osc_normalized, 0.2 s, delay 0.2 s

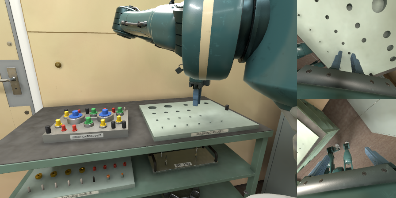R 341 -187 248, 0 0 -100, 0 -100 0, 110. L 402 238 84, -1 0 -100, 98 -19 -1, 28. Base. Camera -270 210 292, 90 33 -29, 34 -94 -1

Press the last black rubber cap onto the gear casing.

[0.000, 0.000, 0.000, 0.000, 0.000, 0.000, -1.00, 0.203, -0.213, 0.003, -0.001, -0.003, -0.044, 0.50, 0.000, 0.000, 0.000]
